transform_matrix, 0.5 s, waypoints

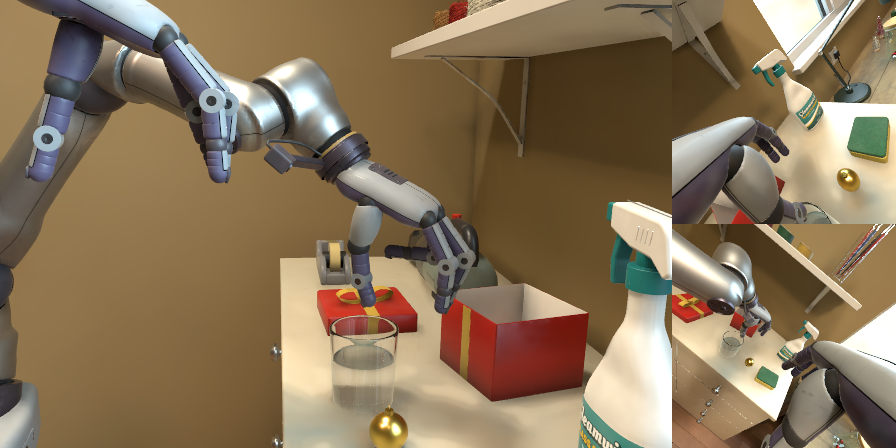R 396 -215 304, 0 0 -100, 99 15 0, 106, tips 16 -12 136, 28 115 137, 6 116 138, -18 116 134. L 627 -41 144, 9 -2 -100, -92 38 -9, 67, tips 17 -10 137, 26 -93 138, 6 -93 137, -11 -30 88. Camera 536 -680 354, 2 98 -20, 100 -2 1
right matrix: -0.149 0.989 0.000 0.396 0.989 0.149 0.000 -0.215 0.000 0.000 -1.000 0.304; gripper: 0.106; thumb: 0.016 -0.012 0.136; index: 0.028 0.115 0.137; middle: 0.006 0.116 0.138; ring: -0.018 0.116 0.134
left matrix: -0.385 -0.919 0.090 0.627 -0.923 0.385 -0.018 -0.041 -0.018 -0.090 -0.996 0.144; gripper: 0.067; thumb: 0.017 -0.010 0.137; index: 0.026 -0.093 0.138; middle: 0.006 -0.093 0.137; ring: -0.011 -0.030 0.088

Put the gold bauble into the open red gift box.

right matrix: -0.148 0.989 0.000 0.396 0.989 0.148 0.000 -0.215 0.000 0.000 -1.000 0.304
left matrix: -0.362 -0.928 0.088 0.601 -0.932 0.360 -0.037 -0.102 0.003 -0.095 -0.995 0.095; thumb: 0.017 -0.010 0.136; middle: 0.005 -0.093 0.137
